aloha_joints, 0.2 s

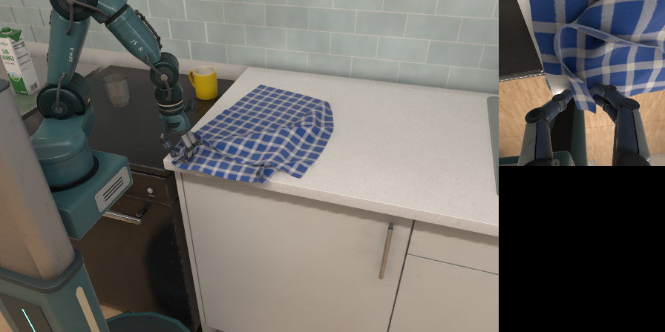R joints -27 90 13 136 -1 31 34, 289 -146 79, 0 -2 -100, -10 -99 2, 26, tips 0 -20 122, 10 21 123, -10 21 123. Torso joints 692. Camera -503 -665 699, 75 31 -58, 36 -93 -4
[-0.470, 1.570, 0.221, 2.372, -0.023, 0.535, 0.593, 0.25, 0.000, -0.020, 0.122, 0.010, 0.021, 0.123, -0.010, 0.021, 0.123, 0.692]

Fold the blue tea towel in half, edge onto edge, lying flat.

[-0.469, 1.570, 0.221, 2.373, -0.022, 0.535, 0.592, 0.15, 0.000, -0.014, 0.122, 0.010, 0.016, 0.123, -0.010, 0.016, 0.123, 0.692]
